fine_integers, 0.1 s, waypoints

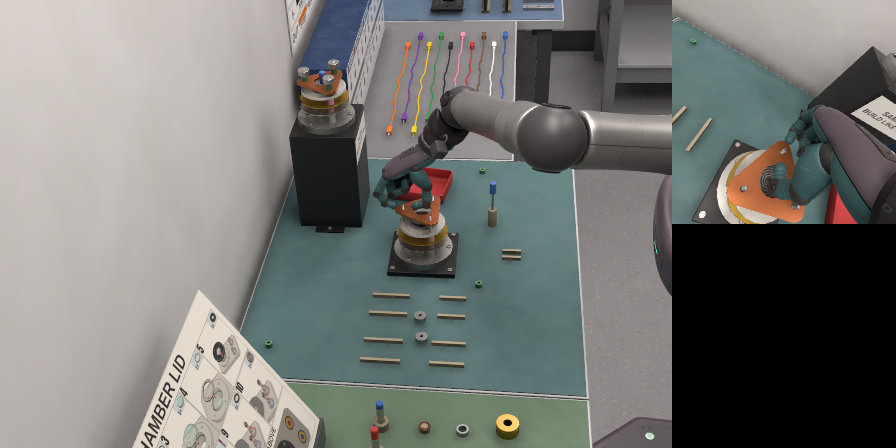R 606 -54 110, -3 14 -99, 100 -1 -3, 17, tips 17 25 107, 17 68 108, 6 45 63, -10 43 56, -22 42 51. Base. Camera 308 1378 1180, 23 -77 -60, -97 -23 -8
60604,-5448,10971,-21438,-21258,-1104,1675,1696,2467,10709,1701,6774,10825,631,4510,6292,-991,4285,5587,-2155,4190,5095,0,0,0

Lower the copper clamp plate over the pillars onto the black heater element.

60604,-5417,10564,-21534,-21272,-919,237,1875,4118,9933,2034,5270,10112,633,4508,6301,-1003,4302,5561,-2116,4193,5092,-48,2,0
